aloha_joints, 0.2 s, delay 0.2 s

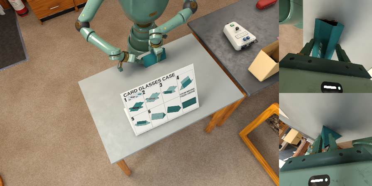R joints 4 49 -20 105 106 -66 -100, 386 -219 46, 19 73 -66, -74 -33 -58, 22. L joints 60 -6 -88 75 85 -105 25, 373 -101 22, 0 0 -100, 100 1 0, 71. Torso joints 325. Base. Camera 1178 -553 1201, -45 17 -88, 45 89 -6
[1.041, -0.111, -1.531, 1.307, 1.483, -1.827, 0.442, 0.64, 0.071, 0.856, -0.346, 1.841, 1.857, -1.150, -1.743, 0.20, 0.325, 0.000, 0.000, 0.000]

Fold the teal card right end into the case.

[1.036, -0.112, -1.533, 1.300, 1.476, -1.819, 0.436, 0.63, 0.075, 0.851, -0.351, 1.842, 1.853, -1.149, -1.737, 0.20, 0.324, 0.000, 0.000, 0.000]
